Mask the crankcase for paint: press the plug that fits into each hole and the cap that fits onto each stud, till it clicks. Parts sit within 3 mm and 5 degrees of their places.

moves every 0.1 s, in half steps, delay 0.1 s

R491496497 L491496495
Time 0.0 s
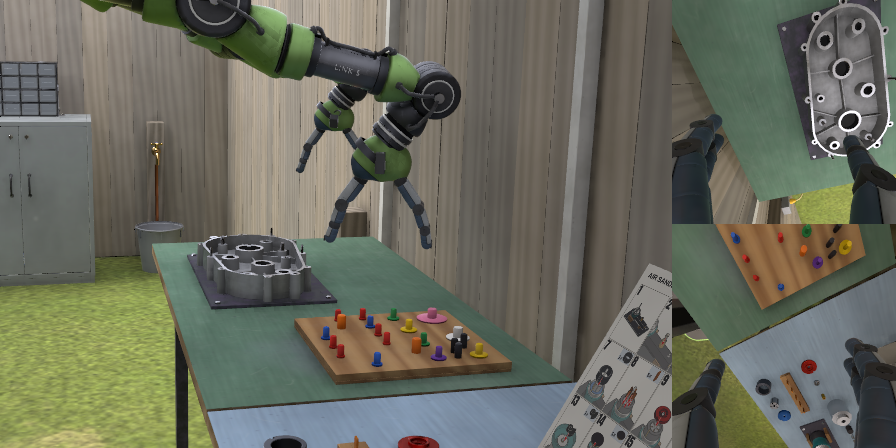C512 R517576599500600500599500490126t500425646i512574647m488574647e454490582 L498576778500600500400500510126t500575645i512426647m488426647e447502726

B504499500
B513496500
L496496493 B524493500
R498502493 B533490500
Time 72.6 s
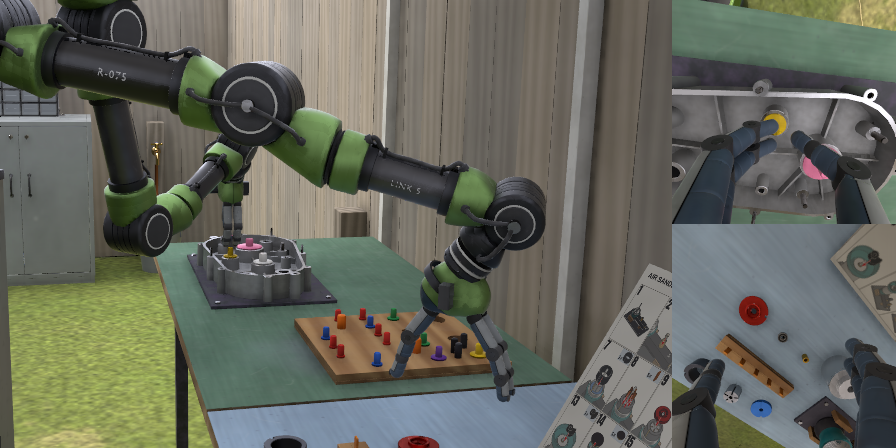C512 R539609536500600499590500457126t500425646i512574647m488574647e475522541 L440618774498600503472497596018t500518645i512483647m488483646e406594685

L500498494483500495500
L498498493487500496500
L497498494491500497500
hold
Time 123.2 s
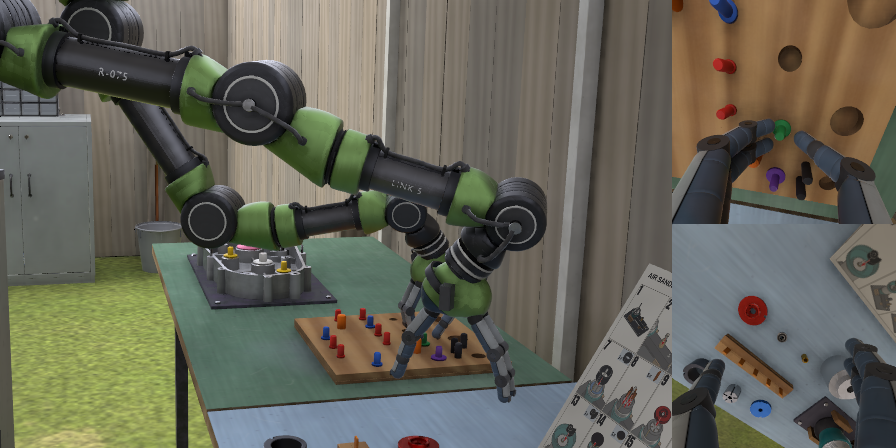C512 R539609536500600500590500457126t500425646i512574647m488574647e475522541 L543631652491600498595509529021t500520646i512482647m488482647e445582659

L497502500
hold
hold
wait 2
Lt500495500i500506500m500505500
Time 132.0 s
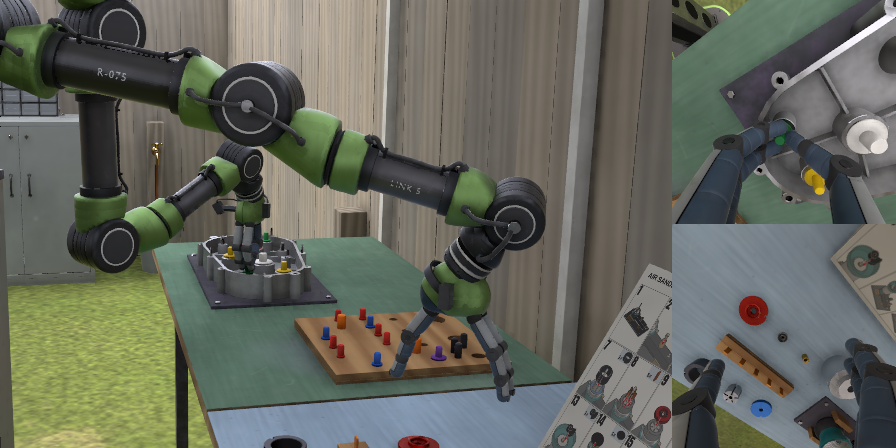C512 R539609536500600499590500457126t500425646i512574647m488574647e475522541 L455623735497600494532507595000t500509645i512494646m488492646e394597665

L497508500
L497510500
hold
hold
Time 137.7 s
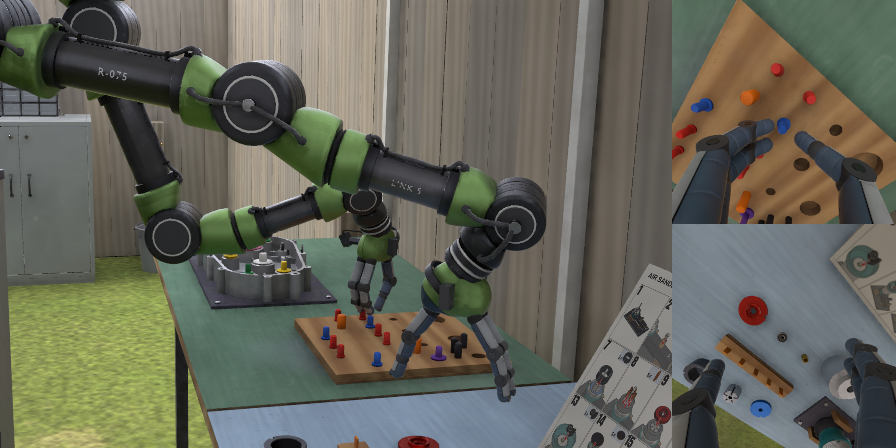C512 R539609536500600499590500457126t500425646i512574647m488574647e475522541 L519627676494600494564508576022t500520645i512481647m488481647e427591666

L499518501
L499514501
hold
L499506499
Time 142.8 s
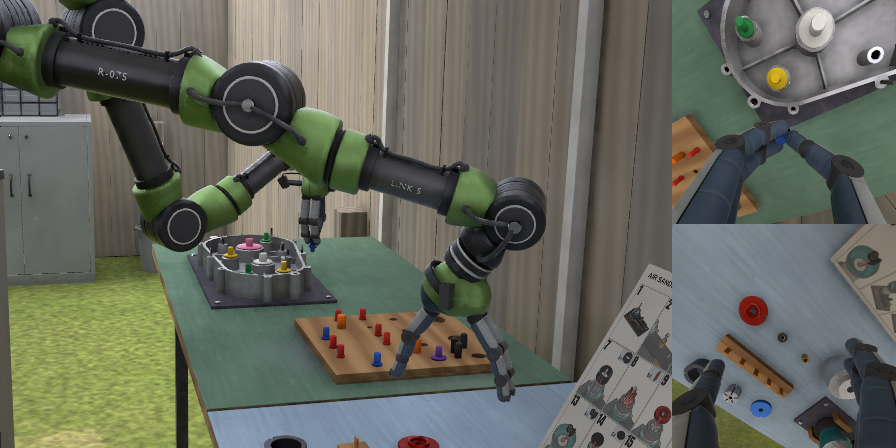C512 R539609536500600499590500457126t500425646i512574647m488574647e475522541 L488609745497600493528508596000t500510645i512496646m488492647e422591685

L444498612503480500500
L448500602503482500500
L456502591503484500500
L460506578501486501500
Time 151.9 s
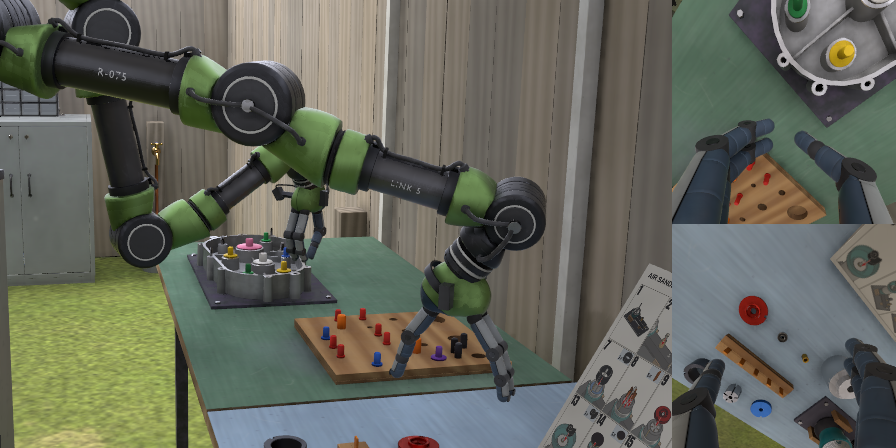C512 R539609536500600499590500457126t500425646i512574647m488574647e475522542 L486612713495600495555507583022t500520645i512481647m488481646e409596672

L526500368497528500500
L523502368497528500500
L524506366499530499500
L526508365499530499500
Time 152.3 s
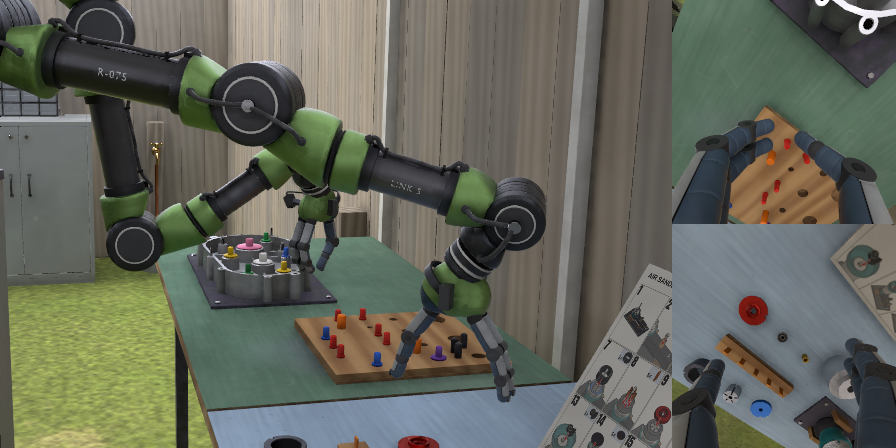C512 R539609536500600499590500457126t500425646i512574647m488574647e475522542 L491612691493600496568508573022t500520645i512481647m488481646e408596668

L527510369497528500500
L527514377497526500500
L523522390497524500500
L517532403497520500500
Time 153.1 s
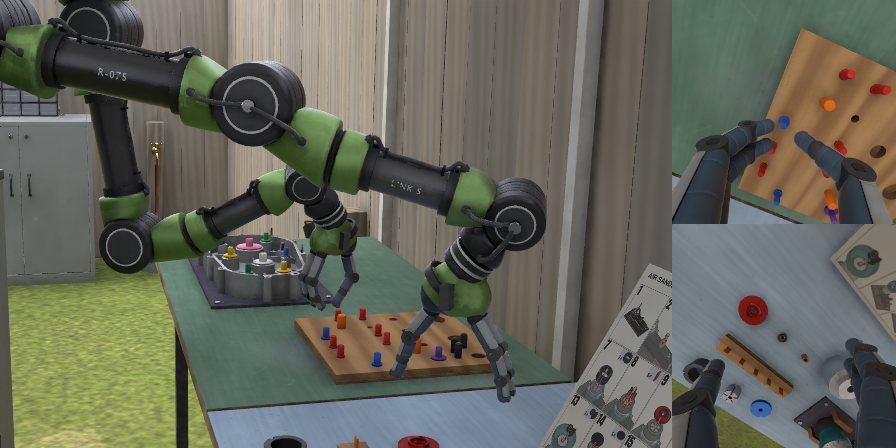C512 R539609536500600500590500457126t500425646i512574647m488574647e475522542 L498621658492600497584508554022t500520645i512481647m488481646e408596664

L500544497
L499536499
L499528499
L497522497
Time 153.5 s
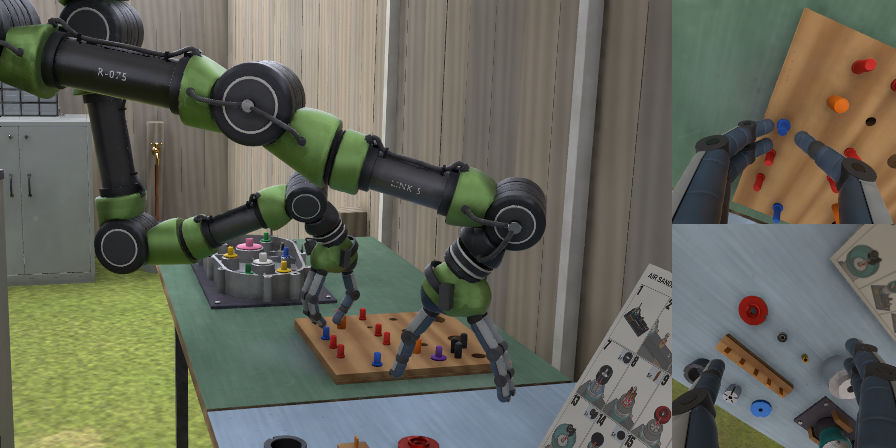C512 R539609536500600500590500457126t500425646i512574647m488574647e475522541 L498628657492600496584508553022t500520645i512481647m488481646e406596664

L499518499
L497514500
L497510500
L499506501
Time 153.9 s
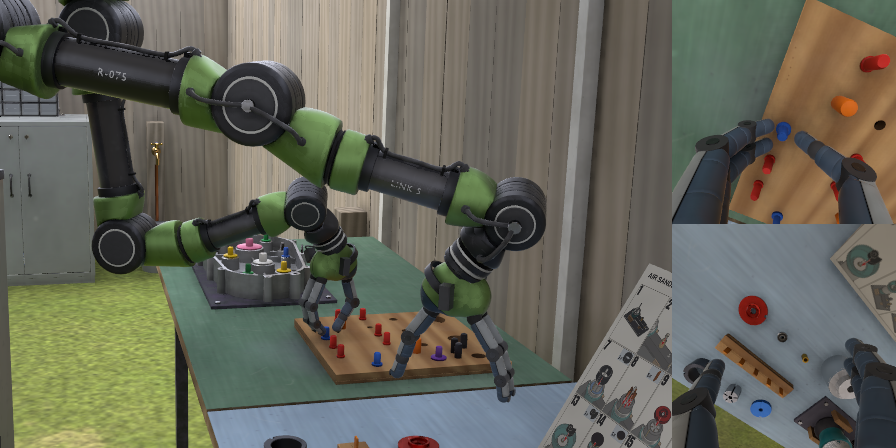C512 R539609536500600500590500457126t500425646i512574647m488574647e475522541 L498631657493600496584508553022t500520645i512481647m488481646e405596664

L499504501
hold
hold
L497498500
hold
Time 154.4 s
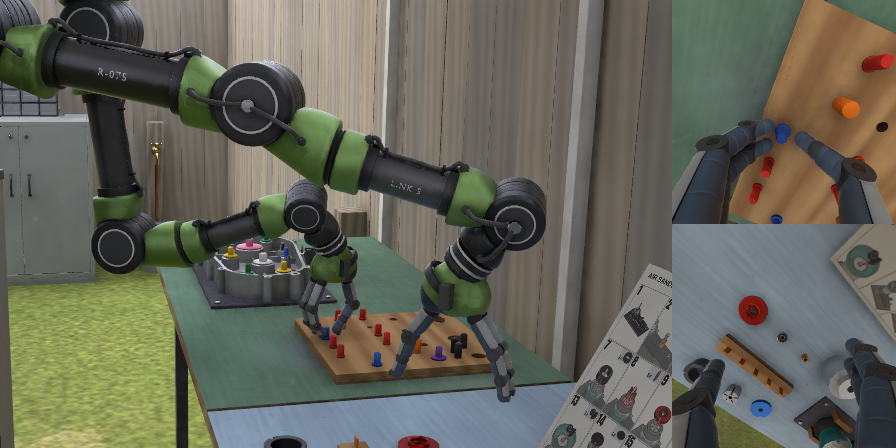C512 R539609536500600500590500457126t500425646i512574647m488574647e475522541 L498632657493600496584508553022t500520645i512481647m488481646e405596664

hold
L497498503
hold
L499498504
L499500504
L500500503
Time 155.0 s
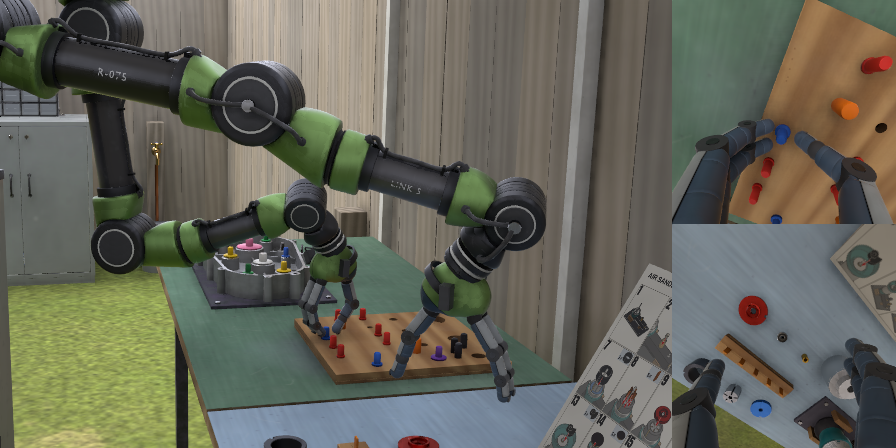C512 R539609536500600500590500457126t500425646i512574647m488574647e475522541 L498632657493600496584508553022t500520645i512481647m488481646e405596664

hold
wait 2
Lt500496500i500504500m500504500
Li500505500
Lt500496500i500505500m500504500
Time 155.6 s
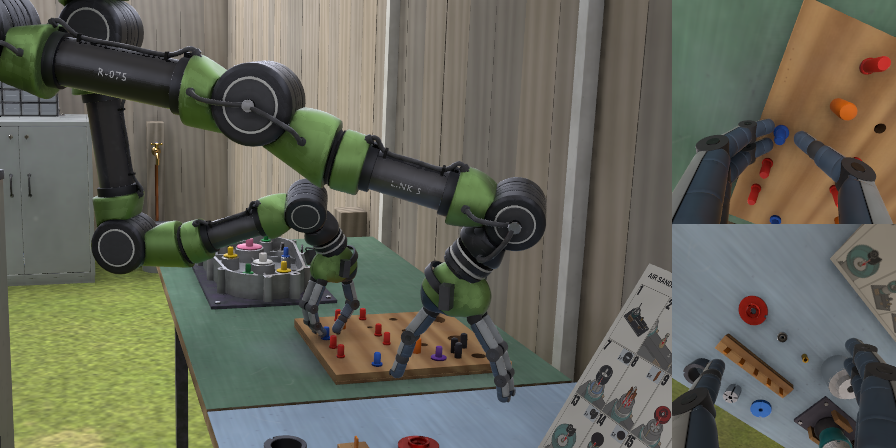C512 R539609536500600500590500457126t500425646i512574647m488574647e475522541 L498632658493600496584508553019t500519645i512482647m488482646e405596664

Lt500495500i500505500m500505500
Li500505500
Lt500495500i500505500m500505500
Lt500495500i500505500m500505500
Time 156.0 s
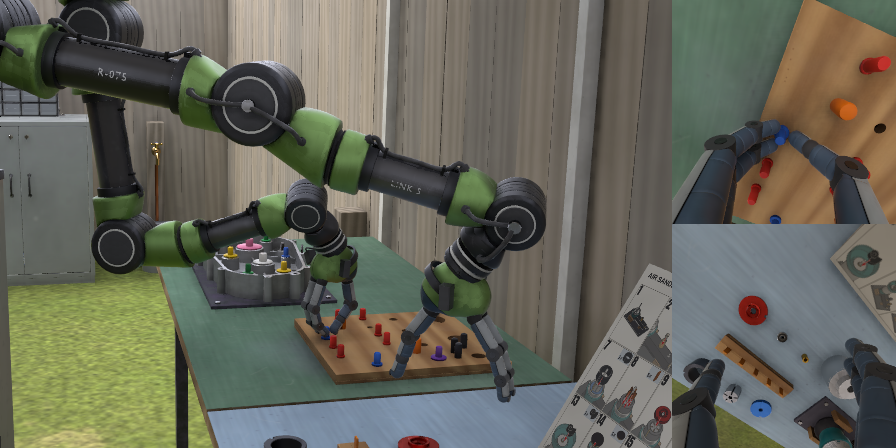C512 R539609536500600500590500457126t500425646i512574647m488574647e475522542 L498632658493600496584508553009t500513645i512488647m488487646e405596664

Lt500495500i500505500m500505500
Lt500495500i500505500m500505500
Lt500499499i500501499m500501499
Lt500497498i500503498m500503498
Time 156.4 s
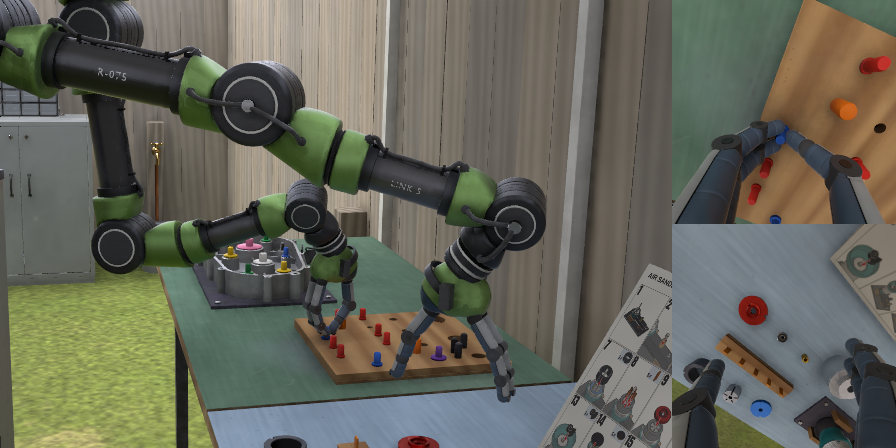C512 R539609536500600500590500457126t500425646i512574647m488574647e475522541 L498632658493600496584508553001t500510646i512492647m488491647e405596664

Li500502498
Lt500495499i500504499m500504499
Lt500495499
hold
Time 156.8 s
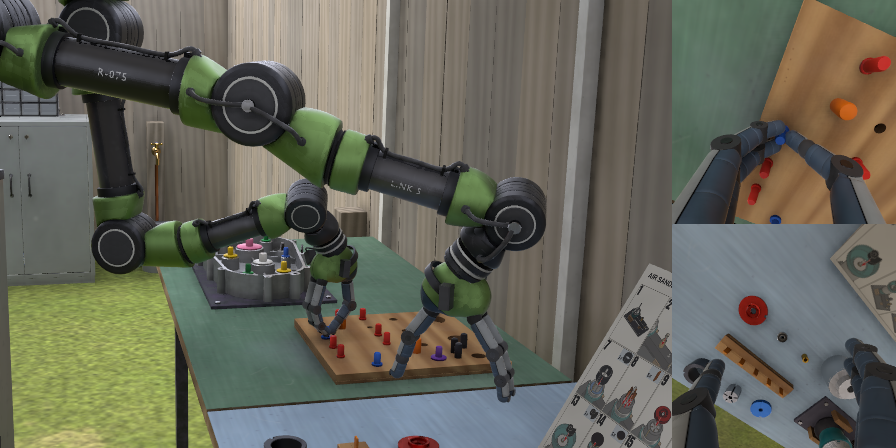C512 R539609536500600500590500457126t500425646i512574647m488574647e475522541 L498632658493600496584508553001t500509645i512493646m488491647e405596664

hold
hold
L497492500
L497486500
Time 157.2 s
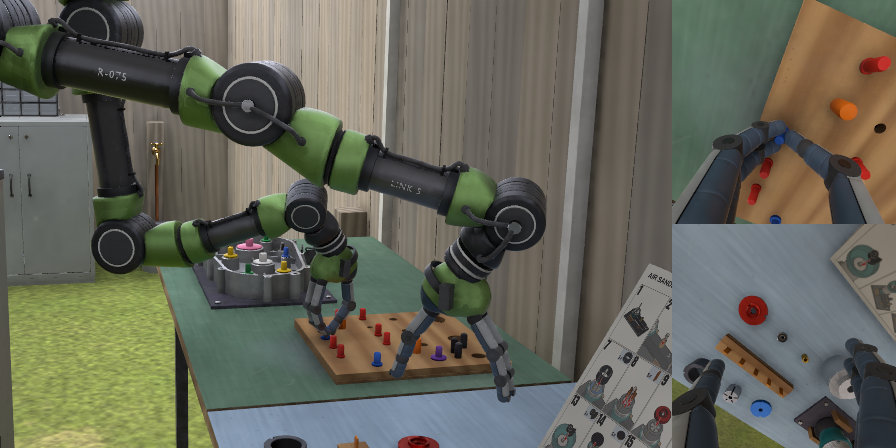C512 R539609536500600500590500457126t500425646i512574647m488574647e475522541 L498632658493600496584508553000t500509646i512494647m488490647e405596664

L499478501
L499472501
L499464501
L499456501
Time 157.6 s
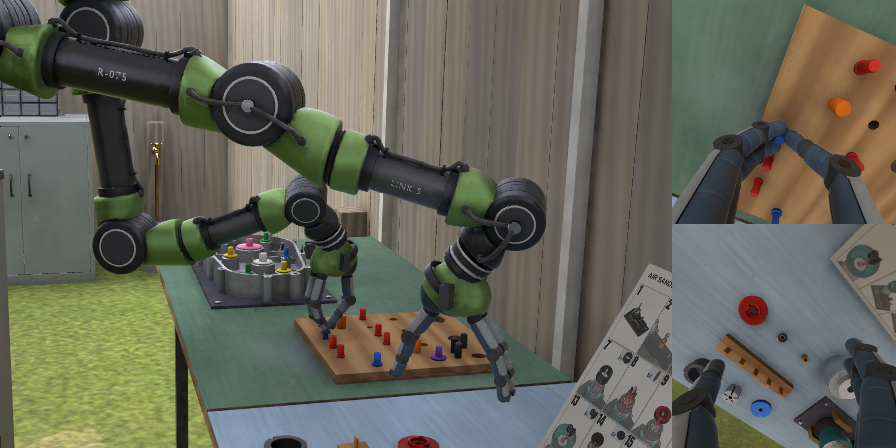C512 R539609536500600500590500457126t500425646i512574647m488574647e475522542 L498629658493600496584508553000t500509645i512494646m488490647e405596664

L499446504
L495436511500498500500
L489430526500494500500
L486430544500488500500
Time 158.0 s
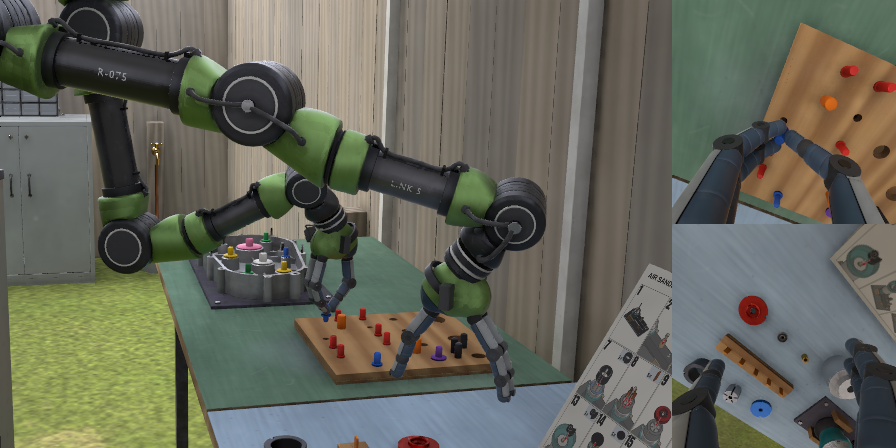C512 R539609536500600500590500457126t500425646i512574647m488574647e475522541 L498620659493600496584508554000t500509645i512494646m488490647e408596664

L481436573500480500500
L478448597500474500500
L471466618500468500500
L466482630501466501500
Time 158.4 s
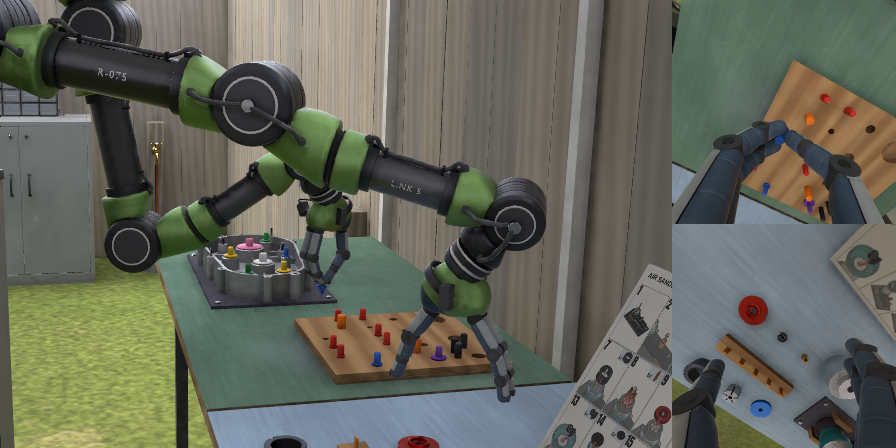C512 R539609536500600500590500457126t500425646i512574647m488574647e475522541 L495610670494600495577508563000t500509645i512494646m488490647e410596665

L465492634503464500500
L465498634503464500500
L466498633503464500500
L469496633503464500500
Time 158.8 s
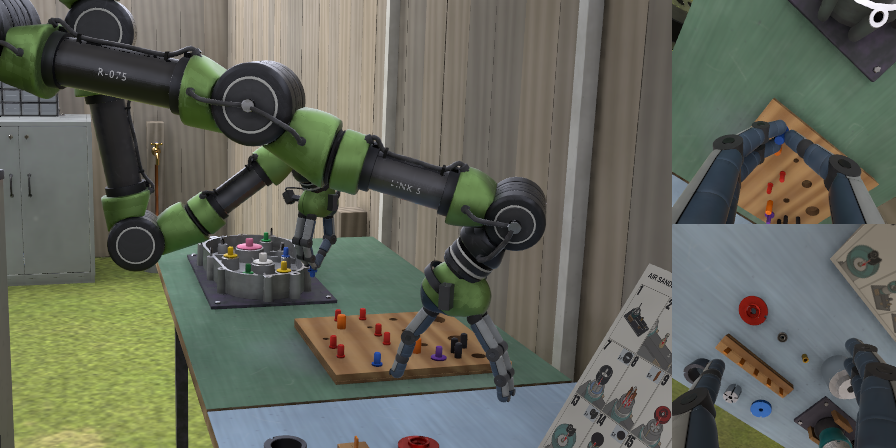C512 R539609536500600500590500457126t500425646i512574647m488574647e475522541 L490609692495600494563508577000t500509645i512494646m488490647e409596668

L470496625503466500500
L471498618503468500500
L468502607501470499500
L469504597501474499500
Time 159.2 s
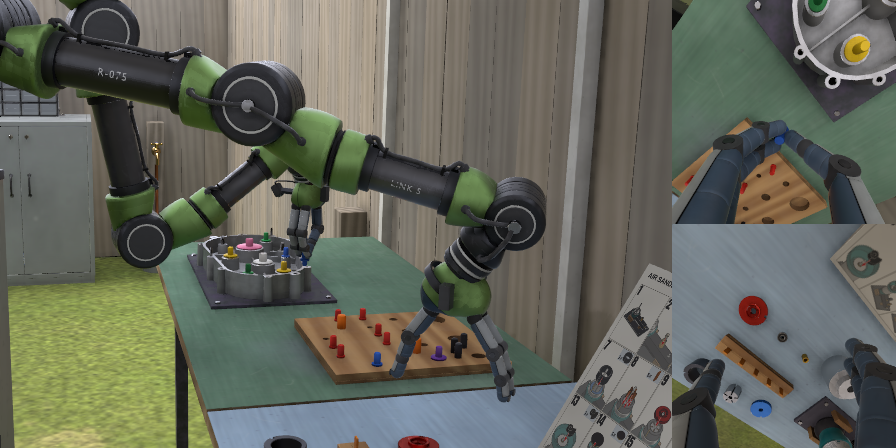C512 R539609536500600500590500457126t500425646i512574647m488574647e475522541 L485609712496600494548508588000t500508645i512494646m488490647e410596672

L473506584501478499500
L478508570503480500500
L482510557501484501500
L487512546501486501500
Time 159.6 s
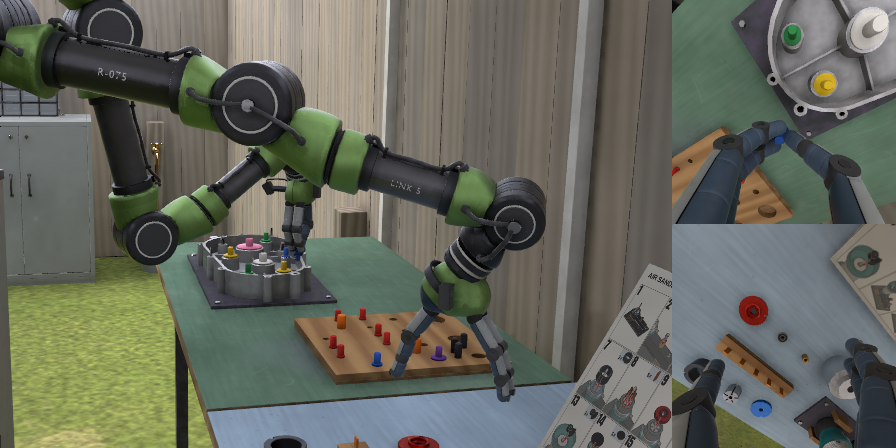C512 R539609536500600499590500457126t500425646i512574647m488574647e475522541 L481610726497600493536507593000t500508645i512494646m488490647e411595675

L490516534500490500500
L494518524501492499500
L496520513
L497518506
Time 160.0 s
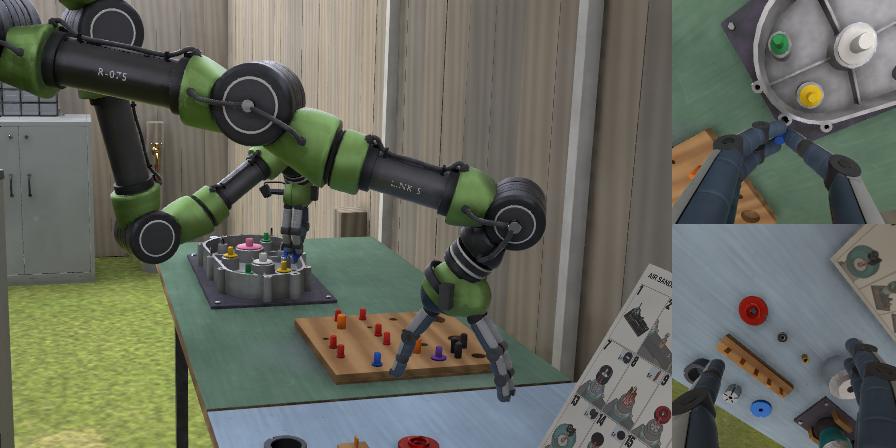C512 R539609536500600499590500457126t500425646i512574647m488574647e475522541 L480613732498600493530507595000t500508645i512494646m488490647e412595677

L499514501
L499512499
L499508499
L497506497
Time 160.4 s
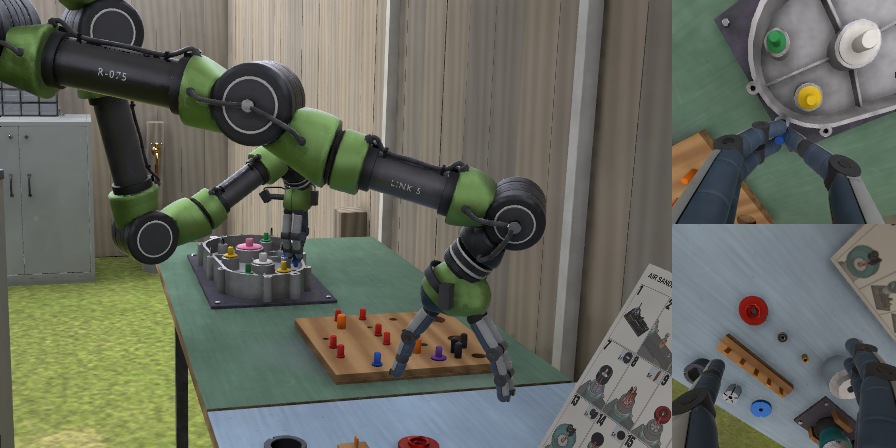C512 R539609536500600499590500457126t500425646i512574647m488574647e475522542 L480615732498600494530507595000t500508645i512494646m488490647e411595676

hold
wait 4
L497500500
L497502500
L497504500
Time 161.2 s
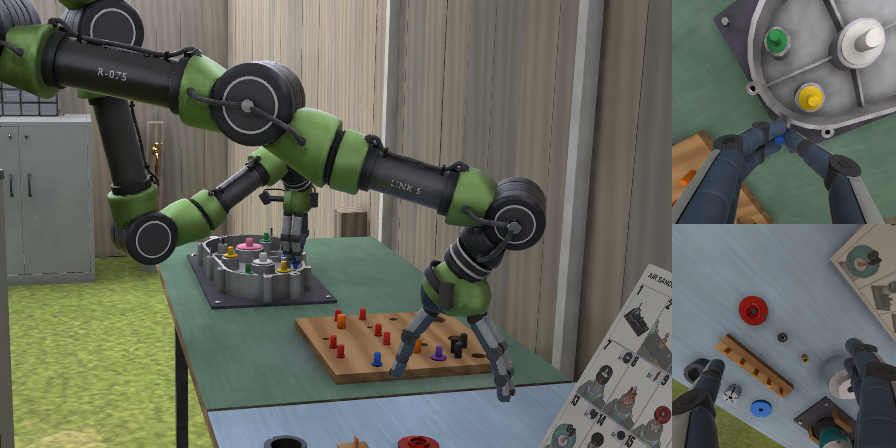C512 R539609536500600499590500457126t500425646i512574647m488574647e475522542 L480616732498600494530507595000t500508645i512494646m488490647e410595676

L500504500
L500506500
L500508500
L499510499
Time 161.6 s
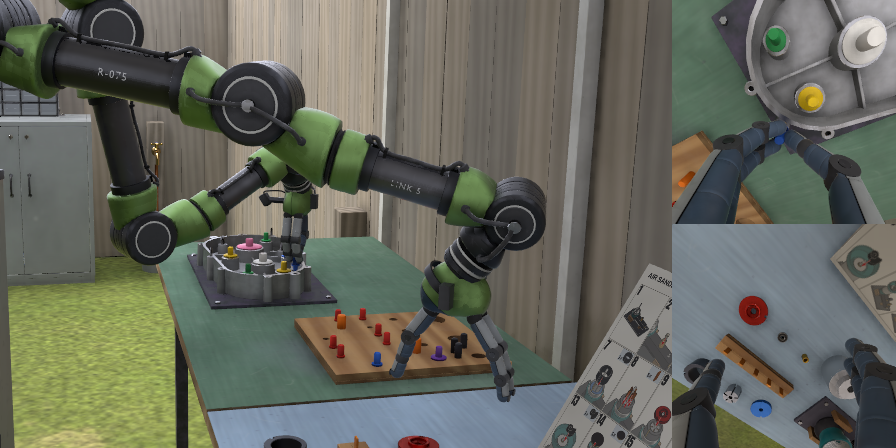C512 R539609536500600499590500457126t500425646i512574647m488574647e475522542 L480617732498600494530507595000t500508645i512494646m488490647e410595676

L497510497
L496512499
L497510500
L497508500
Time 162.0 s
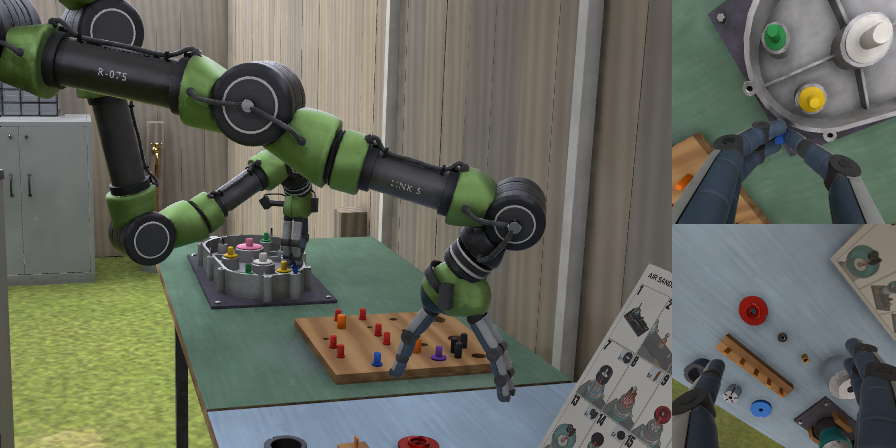C512 R539609536500600499590500457126t500425646i512574647m488574647e475522542 L480619732498600494530507595000t500508645i512494646m488490647e409595675

L497506500
hold
hold
hold
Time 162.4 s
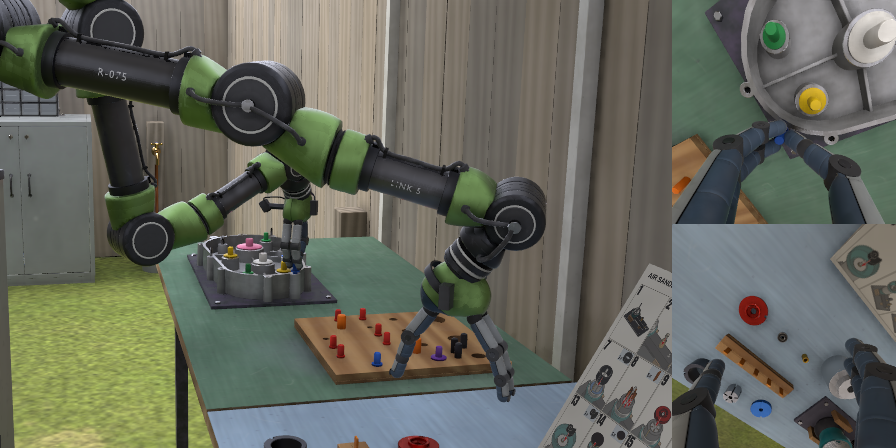C512 R539609536500600499590500457126t500425646i512574647m488574647e475522542 L480620732498600494530507595000t500508645i512494646m488490647e409595675

L499500499t500495498i500503499m500505498
L500504500t500494497i500504498m500506497
L500508500
L497508500i500504498
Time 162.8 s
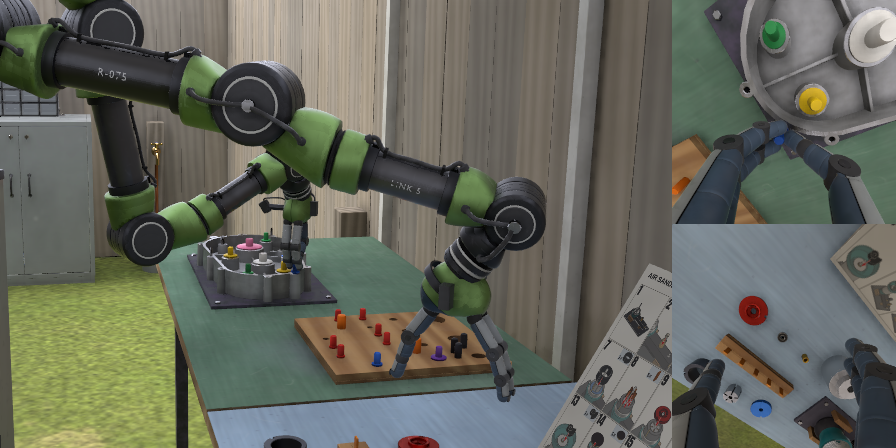C512 R539609536500600499590500457126t500425646i512574647m488574647e475522542 L480621732498600494530507595000t500508645i512495646m488491647e409595675

L497508500m500507498
L497508500
L497508500
hold
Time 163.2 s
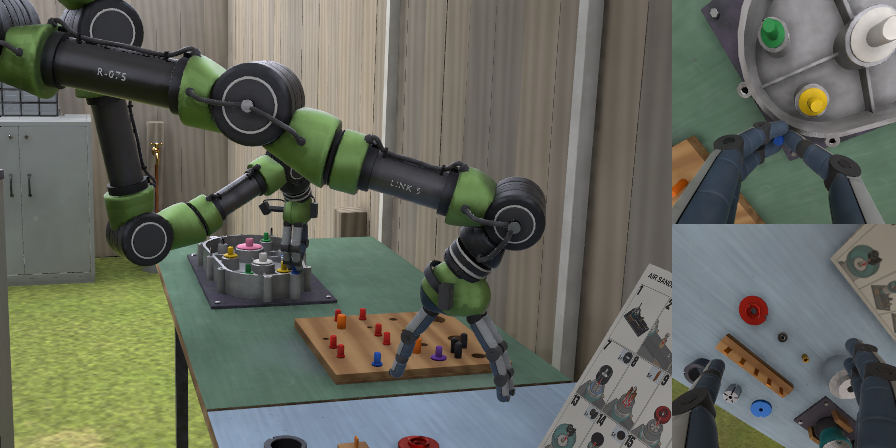C512 R539609536500600500590500457126t500425646i512574647m488574647e475522542 L480622732498600494530506595000t500507644i512496645m488491647e408596675

hold
L497504500
L497500500
L497498500
L497496500
L496494499
L496492499
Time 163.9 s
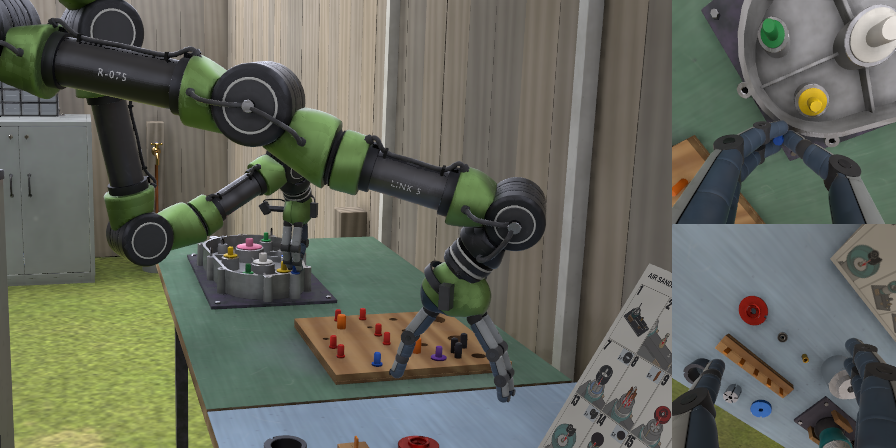C512 R539609536500600499590500457126t500425646i512574647m488574647e475522541 L480621732498600494530507595000t500507644i512496645m488491647e409596675

hold
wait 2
Lt500496499i500501500m500505498
Lt500502500i500495501m500499499
Lt500509500i500488501m500493499
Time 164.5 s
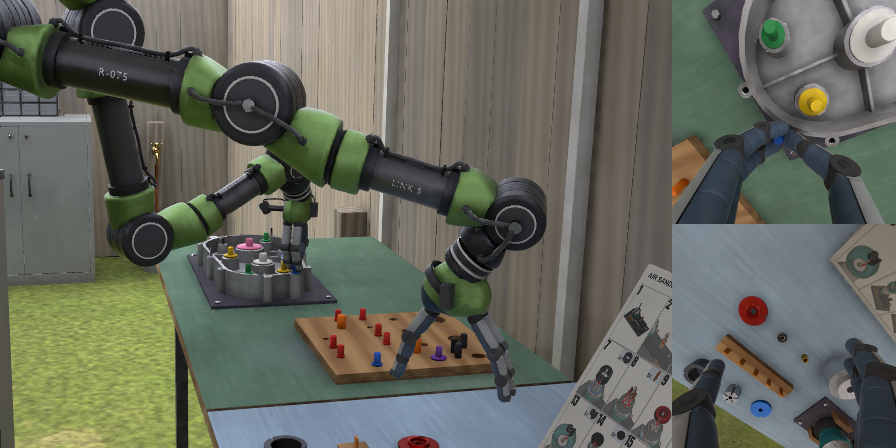C512 R539609536500600499590500457126t500425646i512574647m488574647e475522541 L480621732498600494530507595000t500508645i512496646m488491647e408596675

Lt500511501i500486501m500491500
Lt500510501i500487501m500492500
L499496499m500494500
Lt500502500i500498500m500498500
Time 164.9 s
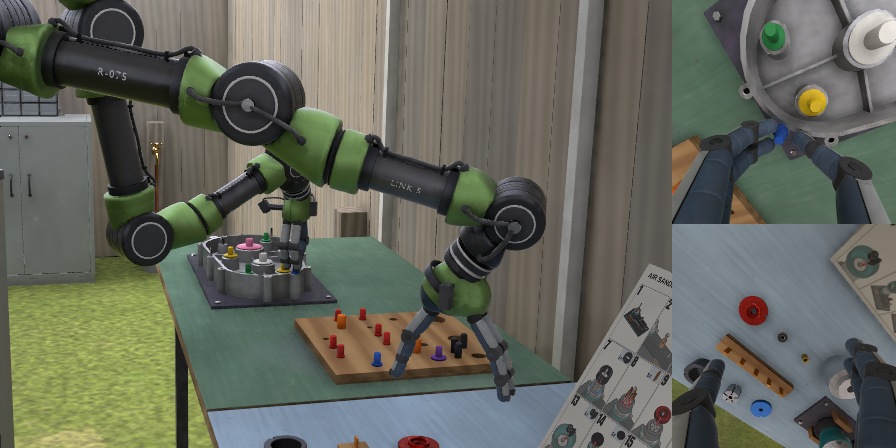C512 R539609536500600499590500457126t500425646i512574647m488574647e475522542 L480621732498600494530507595018t500518646i512483647m488482647e408596675

hold
Lm500501500
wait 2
L497494500
L497486500
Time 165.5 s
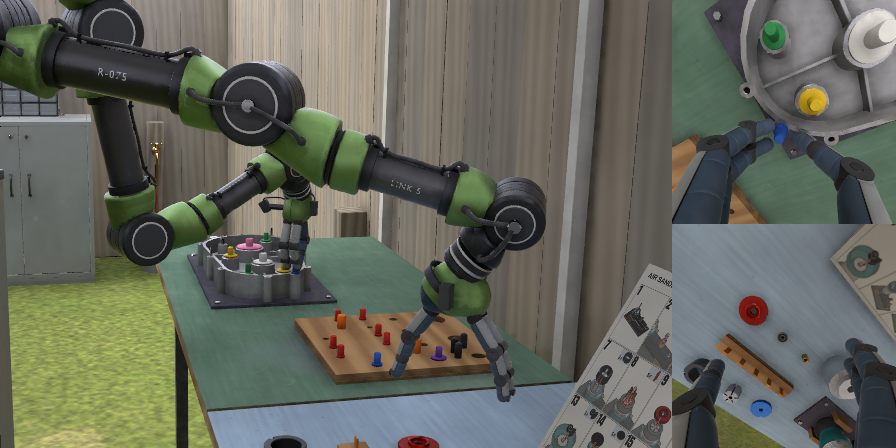C512 R539609536500600499590500457126t500425646i512574647m488574647e475522542 L480620732498600494530507595020t500519646i512482647m488482647e409596675

L496478499
L496470499
L498464493500502500500
L504462484500504500500
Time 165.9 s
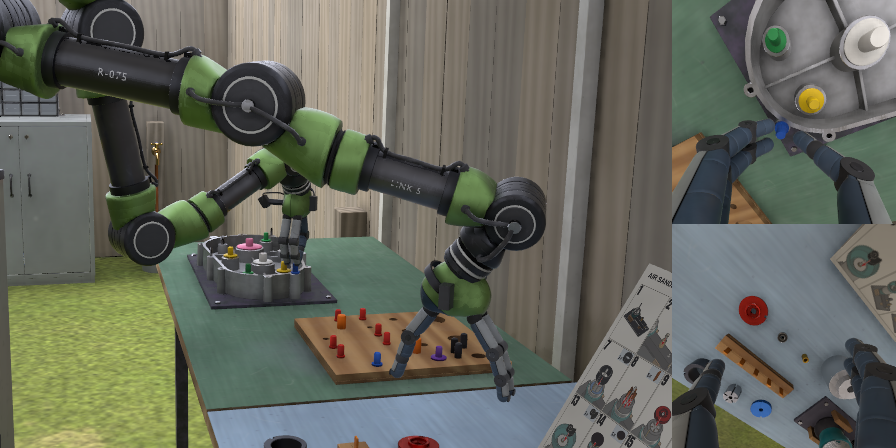C512 R539609536500600499590500457126t500425646i512574647m488574647e475522542 L480617732498600494530507595020t500519646i512482647m488482647e409595675

L510468466500508500500
L517478447500512500500
L523486429500518500500
L530492416500520500500
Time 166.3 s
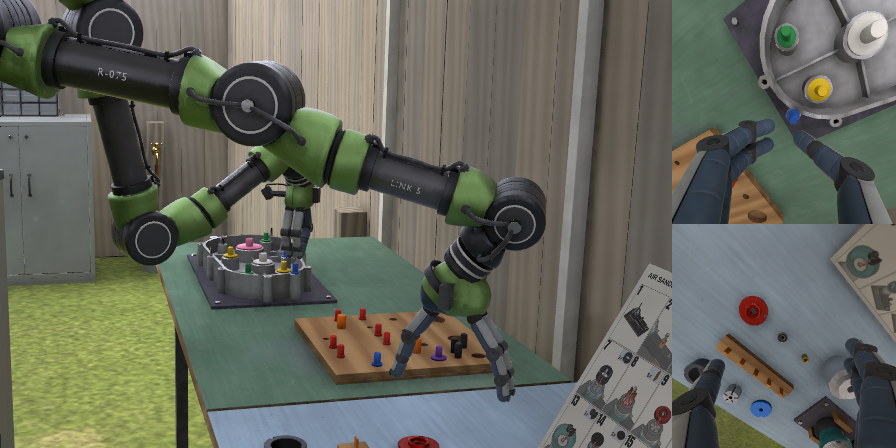C512 R539609536500600499590500457126t500425646i512574647m488574647e475522542 L482612727498600494534506594020t500519646i512482647m488482647e411595675

L538492401499524501500
L543492390499526501500t500501500i500499500m500499500
L544494377499530501500
L544498371499530499500
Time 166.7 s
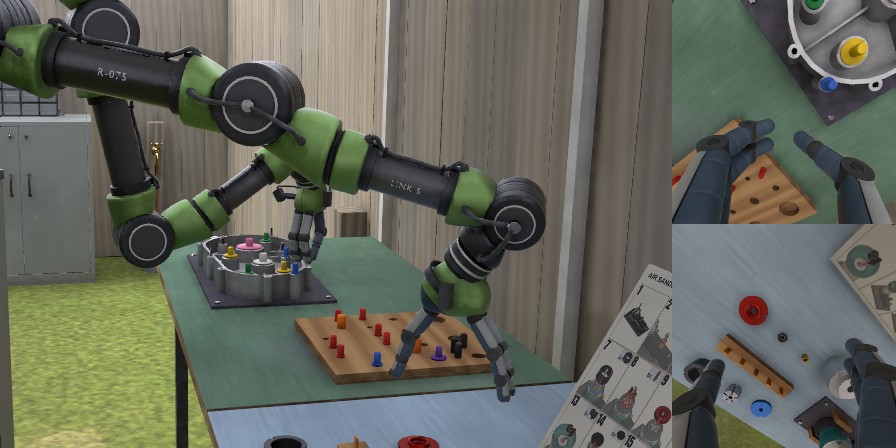C512 R539609536500600499590500457126t500425646i512574647m488574647e475522542 L488611711496600495547507588021t500519646i512481647m488482647e411595672

L543498367499532499500
L543498367499532499500
L545498367497532500500
L548498367497530500500
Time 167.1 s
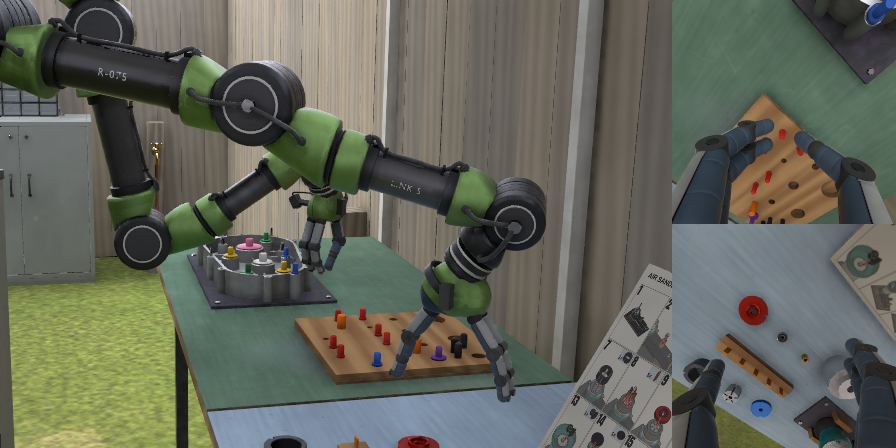C512 R539609536500600499590500457126t500425646i512574647m488574647e475522542 L496611689495600496561506579022t500520646i512481647m488481647e412595669

L548498367497530500500
L545498364499530501500
L545496364499532501500
L545496367497532500500
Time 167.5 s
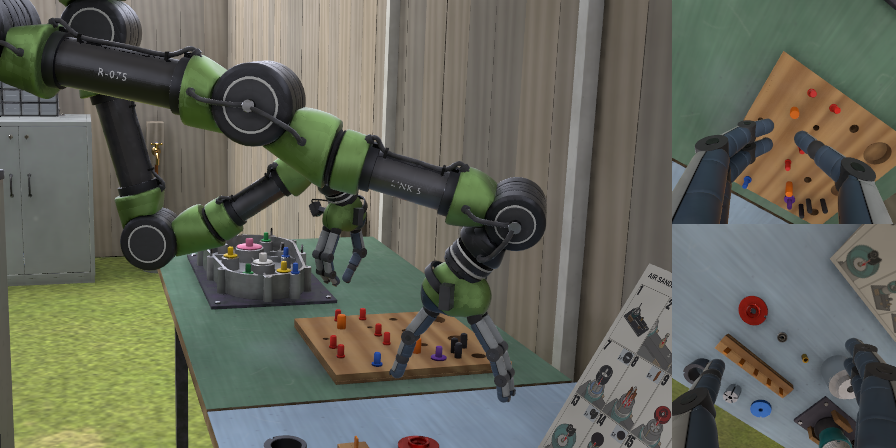C512 R539609536500600499590500457126t500425646i512574647m488574647e475522542 L504611667493600496574507567022t500520646i512481647m488481647e417594665

L548498370499532499500
L548504373499530499500
L543512376499530499500
L537518381497528500500
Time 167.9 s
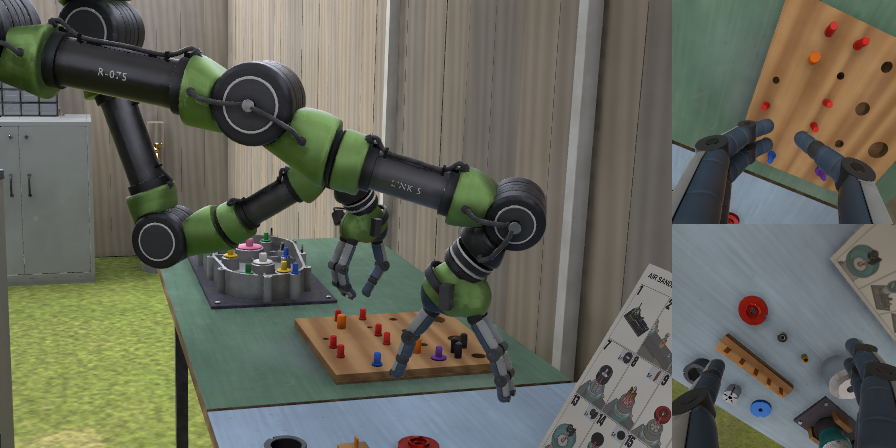C512 R539609536500600499590500457126t500425646i512574647m488574647e475522542 L512611646493600497585508553022t500520646i512481647m488481647e425592659

L532526396497524500500
L528532411497520500500
L521542434499516499500
L514548453499512499500
